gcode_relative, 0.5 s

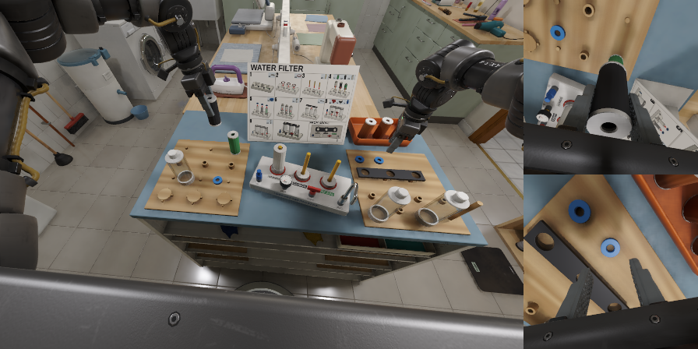R 655 -422 982, 0 0 -100, 91 -42 0, 46. L 645 213 1104, 0 -21 -98, 100 0 0, 40. Camera 124 6 1465, 59 5 -80, 9 -100 0

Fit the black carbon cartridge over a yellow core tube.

T2 G91 G1 X-32.7 Y-100.3 Z18.8 A0.0 B0.0 C0.0 S0.0
